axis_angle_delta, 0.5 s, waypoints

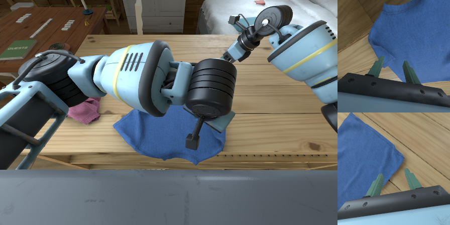R 660 -212 916, 28 38 -88, 80 -60 0, 58. L 382 -112 918, 24 -22 -94, 65 76 -1, 53. Base. Head 0 58. Camera 193 0 1267, 53 0 -85, 0 -100 0

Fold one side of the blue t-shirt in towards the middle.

right position: 7.1 1.3 -4.4; rotation: -0.03 -0.02 -1.00 7.5; gripper: 6.1
left position: -0.4 -7.8 -4.6; rotation: 0.12 -0.38 0.92 10.5; gripper: 5.0
base: 0.0 0.0 0.0
